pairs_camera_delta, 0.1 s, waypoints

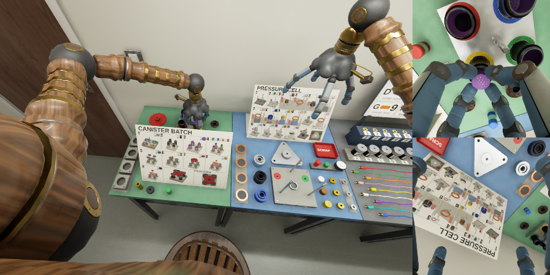R 424 -166 704, 0 57 82, -95 -25 18, 195, tips 0 -110 179, 109 0 179, 0 109 179, -109 0 179. L -55 -88 1009, -3 50 86, -31 -83 47, 24, tips 0 21 179, 22 0 179, 0 -22 179, -22 0 179. Base. Camera 1719, 0 -57 -82

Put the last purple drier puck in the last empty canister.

R: position x=+0 y=+0 z=-1 rotation rx=+0.1 ry=+0.0 rz=+0.0 thumb thumb_x=+0 thumb_y=+0 thumb_z=+0 index index_x=+0 index_y=+0 index_z=+0 middle middle_x=+0 middle_y=+0 middle_z=+0 ring ring_x=+0 ring_y=+0 ring_z=+0 | L: position x=+3 y=-2 z=+1 rotation rx=-0.2 ry=+0.0 rz=+0.0 grip=-14 thumb thumb_x=+0 thumb_y=-9 thumb_z=-5 index index_x=-12 index_y=+1 index_z=-6 middle middle_x=+0 middle_y=+13 middle_z=-7 ring ring_x=+11 ring_y=+0 ring_z=-5 | base forward=+0 left=+0 turn_left=+0.0
